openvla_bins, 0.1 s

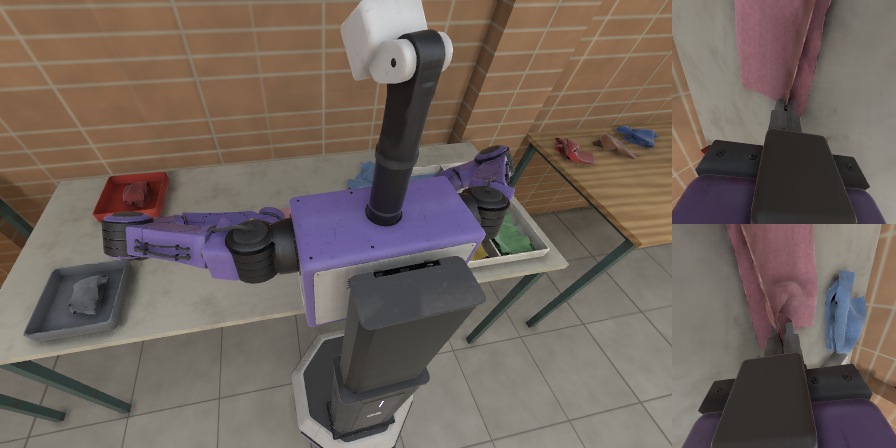R 123 -38 1148, -16 -1 99, -13 -99 -3, 6. L -216 18 1085, -14 10 99, 15 99 -8, 2. Base. Camera 1667, 3 -65 -76

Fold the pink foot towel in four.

128 128 128 128 128 128 15 128 128 128 128 128 128 8 128 128 128
